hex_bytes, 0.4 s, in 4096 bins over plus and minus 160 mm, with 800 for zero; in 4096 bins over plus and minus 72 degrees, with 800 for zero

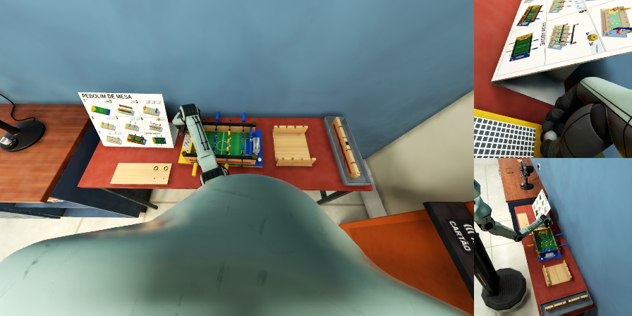R -298 767 596, 14 98 17, -87 4 48, 13, tips 19 39 148, 31 68 150, 8 73 150, -14 52 67. Base. Head 10 62. Camera 807, 0 88 47, 100 0 0

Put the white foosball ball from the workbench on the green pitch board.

80780380F800800800E0C7FD79A81980682F80880283E815800800800800800800800800
